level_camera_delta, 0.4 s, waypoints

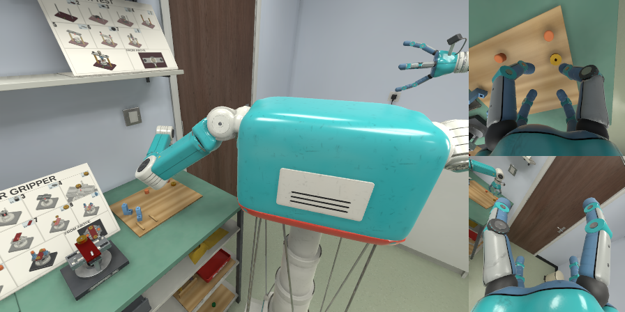R 575 49 782, -79 14 59, 61 8 79, 126, tips 0 -73 123, 72 0 123, 0 72 123, -72 0 123. L -330 560 931, -7 100 5, 24 -3 97, 53, tips 0 33 123, 33 0 123, 0 -34 123, -33 0 123. Base. Camera 668, 0 45 89, 100 -1 0

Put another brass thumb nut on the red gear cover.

R500500500 L509543521494490493499t500500500i501500500m500500500r500500500 B500500500
